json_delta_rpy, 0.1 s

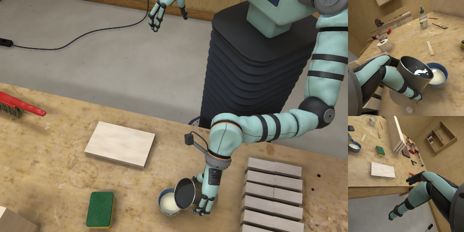R 405 15 312, 0 0 -100, 100 0 0, 81, tips 13 -10 103, 18 89 104, 3 90 105. L 555 411 77, 33 -15 -93, -43 -90 0, 71, tips 13 5 105, 17 -79 106, 4 -78 107. Camera 727 593 806, -28 -49 -82, -87 50 0

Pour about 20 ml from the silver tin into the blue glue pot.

{"left": {"grip": 0.70}}
